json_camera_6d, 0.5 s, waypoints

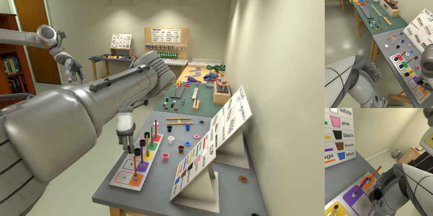R -135 166 787, 2 92 40, 1 39 -92, 24, tips 15 30 134, 26 71 135, 6 70 135, -11 47 60. L -397 -124 861, 30 91 -28, -39 -15 -91, 47, tips 13 -19 134, 26 -82 136, 7 -82 136, -11 -43 71. Base. Camera 579, 1 -92 -40
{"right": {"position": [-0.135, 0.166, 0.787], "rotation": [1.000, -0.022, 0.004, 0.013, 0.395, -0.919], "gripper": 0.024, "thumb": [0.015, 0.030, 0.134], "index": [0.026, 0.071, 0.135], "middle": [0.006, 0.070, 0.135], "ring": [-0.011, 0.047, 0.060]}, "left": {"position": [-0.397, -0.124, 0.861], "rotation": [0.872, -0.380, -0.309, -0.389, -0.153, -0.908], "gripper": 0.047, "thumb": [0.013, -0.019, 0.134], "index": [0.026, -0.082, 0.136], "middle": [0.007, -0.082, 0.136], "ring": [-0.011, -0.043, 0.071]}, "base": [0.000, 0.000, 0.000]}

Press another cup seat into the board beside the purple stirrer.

{"right": {"position": [-0.136, 0.220, 0.809], "rotation": [0.999, -0.030, 0.019, 0.030, 0.402, -0.915], "gripper": 0.009, "thumb": [0.013, 0.042, 0.131], "index": [0.025, 0.065, 0.134], "middle": [0.007, 0.066, 0.134], "ring": [-0.012, 0.047, 0.060]}, "left": {"position": [-0.397, -0.124, 0.861], "rotation": [0.872, -0.383, -0.304, -0.383, -0.150, -0.911], "gripper": 0.047, "thumb": [0.013, -0.019, 0.134], "index": [0.026, -0.082, 0.136], "middle": [0.007, -0.082, 0.136], "ring": [-0.011, -0.043, 0.071]}, "base": [0.000, 0.000, 0.001]}
